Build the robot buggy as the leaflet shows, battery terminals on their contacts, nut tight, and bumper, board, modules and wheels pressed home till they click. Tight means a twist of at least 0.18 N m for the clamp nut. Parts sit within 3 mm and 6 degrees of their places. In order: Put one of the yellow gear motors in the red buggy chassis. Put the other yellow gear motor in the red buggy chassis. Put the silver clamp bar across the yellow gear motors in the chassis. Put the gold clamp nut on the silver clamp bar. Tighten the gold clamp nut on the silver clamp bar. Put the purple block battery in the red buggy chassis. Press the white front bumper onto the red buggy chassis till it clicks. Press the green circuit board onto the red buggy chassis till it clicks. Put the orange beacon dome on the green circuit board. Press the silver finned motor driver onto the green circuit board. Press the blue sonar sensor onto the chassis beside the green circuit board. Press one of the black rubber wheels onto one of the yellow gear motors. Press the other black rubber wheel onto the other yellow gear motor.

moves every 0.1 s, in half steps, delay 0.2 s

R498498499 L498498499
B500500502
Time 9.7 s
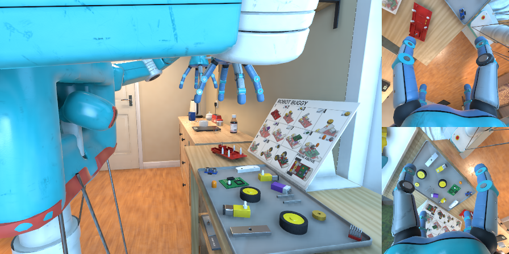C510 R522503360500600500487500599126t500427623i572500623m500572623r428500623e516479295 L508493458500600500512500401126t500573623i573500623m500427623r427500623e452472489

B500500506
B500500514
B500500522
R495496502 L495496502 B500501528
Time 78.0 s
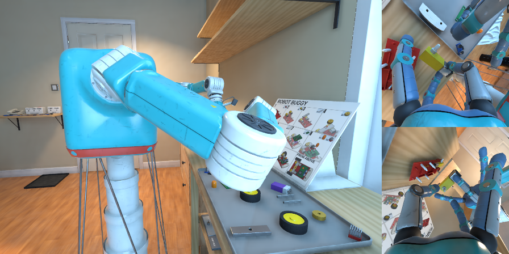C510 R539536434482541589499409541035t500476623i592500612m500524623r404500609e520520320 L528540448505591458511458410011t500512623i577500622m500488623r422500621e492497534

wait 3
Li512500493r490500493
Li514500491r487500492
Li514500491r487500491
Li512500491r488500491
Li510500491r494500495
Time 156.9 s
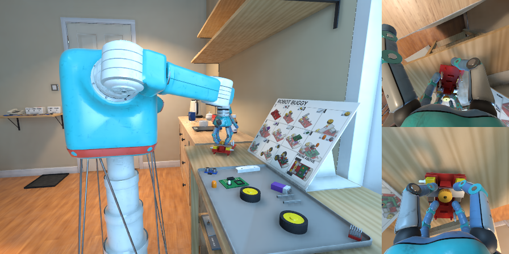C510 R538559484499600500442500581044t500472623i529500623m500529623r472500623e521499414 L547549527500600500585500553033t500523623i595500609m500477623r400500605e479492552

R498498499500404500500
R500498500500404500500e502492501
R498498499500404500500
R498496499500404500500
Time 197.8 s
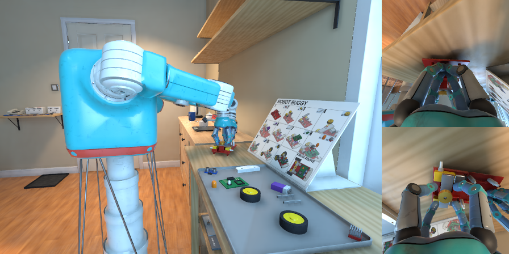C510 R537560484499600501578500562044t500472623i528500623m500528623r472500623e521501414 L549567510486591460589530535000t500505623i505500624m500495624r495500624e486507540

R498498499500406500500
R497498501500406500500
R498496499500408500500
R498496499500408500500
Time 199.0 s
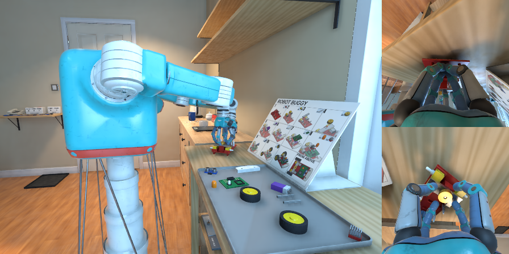C510 R538560484500600500406500535044t500472623i528500623m500528623r472500623e522499414 L549567510486591460589530535000t500505623i505500624m500495624r495500624e486507540

R498496499500408500500e502492501
R498496499501410498500
R500496500501420498500
R500498500500434500500
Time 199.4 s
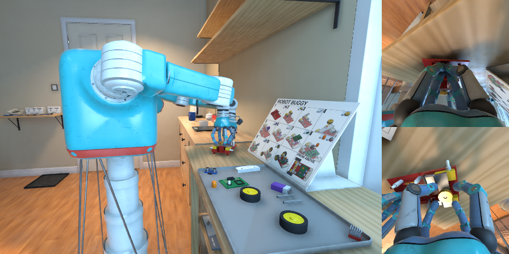C510 R538559484500600499406500467044t500472623i528500623m500528623r472500623e522498414 L549567510486591460589530535000t500505623i505500624m500495624r495500624e486507540

R498498499500452500500
R498498499500468500500
R500496500500484500500
hold
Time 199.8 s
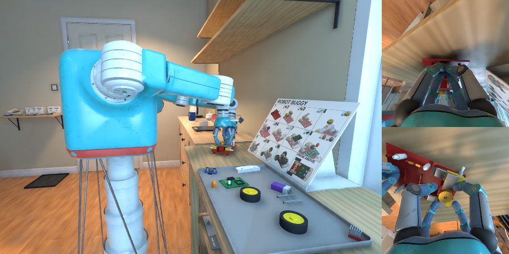C510 R538560484500600500429500429044t500472623i528500623m500528623r472500623e522498414 L549567510486591460589530535000t500505623i505500624m500495624r495500624e486507540

hold
hold
Rt500505500i495500500m500495500r504500500
hold
Ri495500500m500495500r504500500
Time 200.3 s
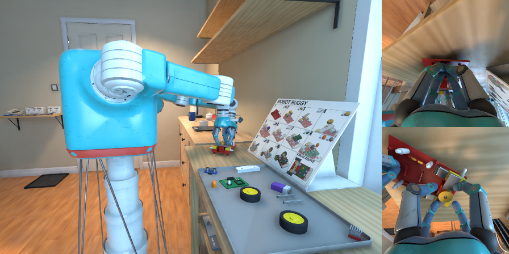C510 R538559484500600500433500426042t500472623i528500623m500528623r472500623e522498414 L549567510486591460589530535000t500505623i505500624m500495624r495500624e486507540

Rt500505500i495500500m500495500r504500500
Rt500505500i495500500m500495500r504500500
Ri495500500m500495500r504500500
Rt500505500i495500500m500495500r504500500
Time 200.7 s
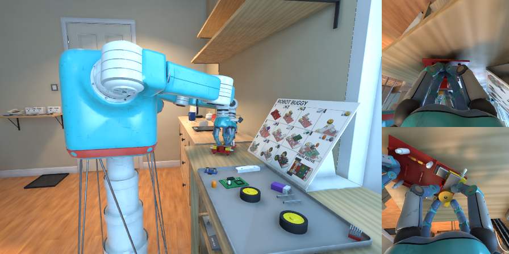C510 R538559484500600500433500426030t500479623i522500623m500522623r477500623e522498414 L549567510486591460589530535000t500505623i505500624m500495624r495500624e486507540

Rt500505500i495500500m500495500r504500500
Ri495500500m500495500r504500500
Rt500499500i500500499m500499500r505500500
R498498499i500500499r505500500
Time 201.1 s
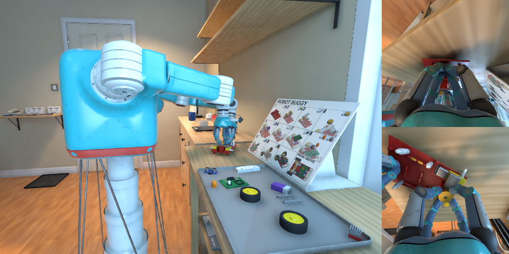C510 R538559484500600500433500426022t500482624i518500624m500518624r482500623e522498414 L549567510486591460589530535000t500505623i505500624m500495624r495500624e486507540

Rt500503499i496500499m500496499r501500500
Rt500514494i481500491m500482491r514500492
Rt500521489i470500483m500471482r526500483
Rt500521488i470500481m500470481r527500482
Rm500471481
Ri472500482
hold
R497498501
hold
R500498500
hold
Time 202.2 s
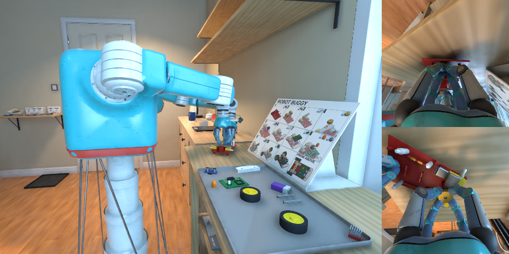C510 R538560484500600500433500426019t500484623i516500623m500516623r484500622e522498414 L549567510486591460589530535000t500505623i505500624m500495624r495500624e486507540

hold
R497500501500514500500r525500484
R497500501500530500500
R498498499500546500500t500522486i469500478m499469478r528500481
R498498499500560500500t500525484i466500474m499466474r531500477
R500498500500574500500t500527482i463500471m499464471r534500474e499496502
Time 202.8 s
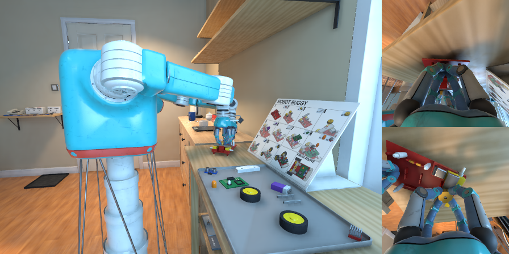C510 R538560484500600500422500437019t500484623i516500623m500516623r484500622e522498414 L549567510486591460589530535000t500505623i505500624m500495624r495500624e486507540

R500498500500580500500t500524484i466500475m499466475r531500478
R498498499500582500500t500527482i464500471m499464471r533500474
R498498499500580500500t500522487i469500479m499469479r527500482
R498498499500572500500t500522486m499469478r528500481
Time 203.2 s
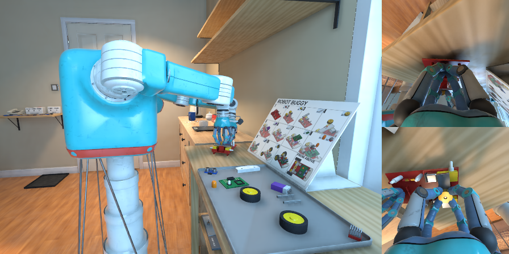C510 R538560484500600499401500488018t500484623i516500623m500516623r484500622e522498414 L549567510486591460589530535000t500505623i505500624m500495624r495500624e486507540

R498498499500560500500t500524484i466500475m499466475r531500478
R498498499500544500500t500527482i464500471m499464471r533500475
R498498499500528500500m499464471
Rm499464471
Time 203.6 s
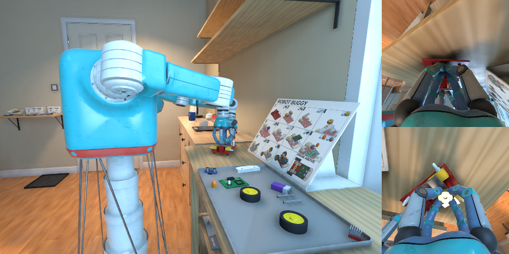C510 R538560484500600499408500538018t500484623i516500623m500516623r484500622e522499414 L549567510486590460589530535000t500505623i505500624m500495624r495500624e486507540

R498498499500504500500m499464471
Rm499464471
Rm498464471r533501475
Ri464501471m498464471r533501475
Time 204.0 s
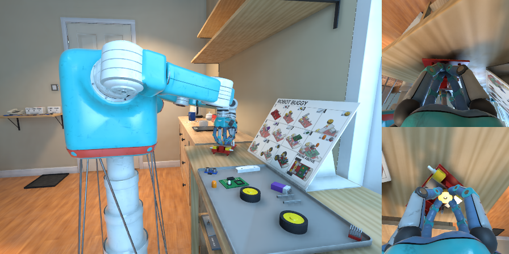C510 R538560484500600500411500546018t500484623i516500623m500516623r484500622e522499414 L549567510486590460589530535000t500505623i505500624m500495624r495500624e486507540

Ri464501471m498464471r533501475
R498498499500502500500i464501471m498464471r533501475
R498498499500514500500i464501471m498464471r533501475
R498498499500528500500i464501471m498464471r533501475
R498498499500546500500i464501471m498464471r533501475e499496502
R500498500500560500500i464501471m498464471r533501475
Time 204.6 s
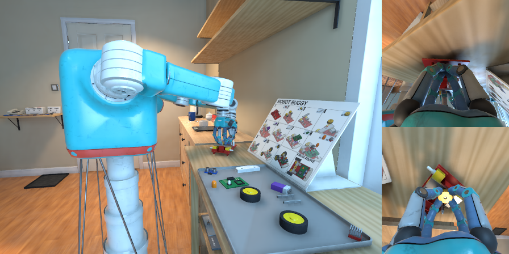C510 R538560484500600500415500553018t500484623i516500623m500516623r484500622e522500414 L549567510486590460589530535000t500505623i505500624m500495624r495500624e486507540

R500498500500572500500i464501471m498464471r533501475
R498498499500578500500t499522487i469501479m497469479r527501483
R500498500500582500500t499520489i472501482m497472482r524501486
R500498500500580500500t499520488i472501481m497472481r524501485
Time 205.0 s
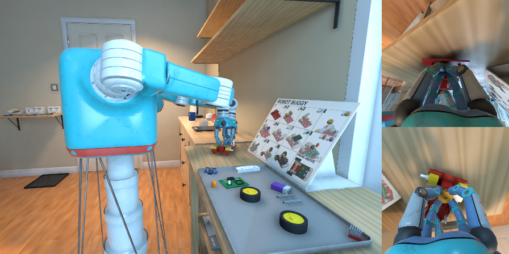C510 R538560484499600500449500586018t500484623i516500623m500516623r484500622e521500414 L549567510486591460589530535000t500505623i505500624m500495624r495500624e486507540

R500498500500572500500t499522486i469501478m497469478r527501482
R500498500500560500500t499525483i466501474m497466474r531501478e503498499
R500498500500542500500t499524484i467501476m497467476r529501480
R500498500500528500500t499525484i466501475m497466475r530501479
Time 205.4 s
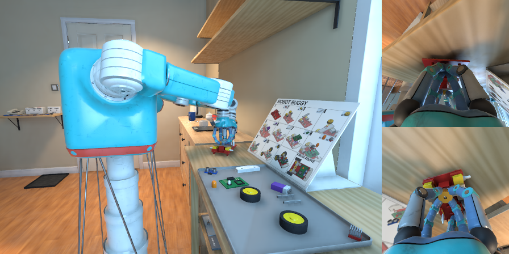C510 R538560484499600500504500600019t500484623i516500623m500516623r484500622e521500414 L549567510486591460589530535000t500505623i505500624m500495624r495500624e486507540

R500498500500514500500t499527482i464501471m497464471r533501476
Rt499525484i466501475m497466475r530501479
Rt499527482i464501471m497464471r533501476
Ri464501471m497464471r533501476
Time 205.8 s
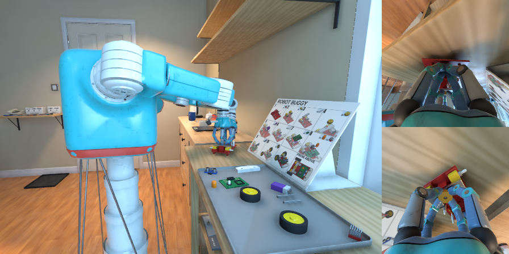C510 R538560484499600500521500598018t500484623i516500623m500516623r484500622e522500414 L549567510486591460589530535000t500505623i505500624m500495624r495500624e486507540

Ri464501471m497464471r533501476
Rt499527482i464501471m497464471r533501476
R500498500500502500500t499527482i464501471m497464471r533501476
R500496500500514500500t499527482i464501471m497464471r533501476
R500496500500530500500t499527482i464501471m497464471r533501476
R498498499500546500500t499525484i466501475m497466475r530501479
R497498501500560500500t499520488i472501482m496472482r524501486
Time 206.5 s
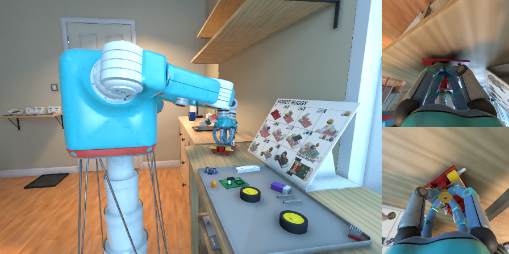C510 R538560484499600500532500595018t500484623i516500623m500516623r484500622e522500414 L549567510486590460589530535000t500505623i505500624m500495624r495500624e486507540

R497496501498572499500t499520488i472501481m496472481r524501485
R498496499498580499500t499520488i472501481m496472481r524502485
R500498500500582500500t499520488i472501482m496472481r525502485
R500498500500580500500t499520488i472501482m496472481r525502485e500498500
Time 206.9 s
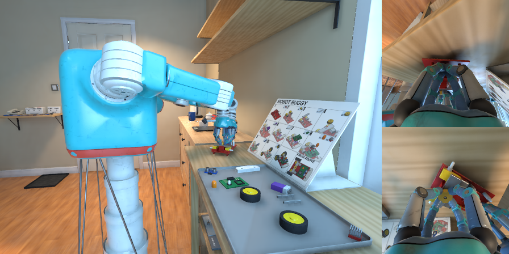C510 R537560484500600500575500566019t500484623i516500623m500516623r484500622e521502414 L549567510486590460589530535000t500505623i505500624m500495624r495500624e486507540

R500496500500572500500t499520488i472501482m496472481r525502485
R500498500500560500500t499520488i472502482m496472481r525502485
R499498502500544500500t499520488i472502482m496472481r525502485
R499498502500528500500t499520488i472502482m496472482r525502485
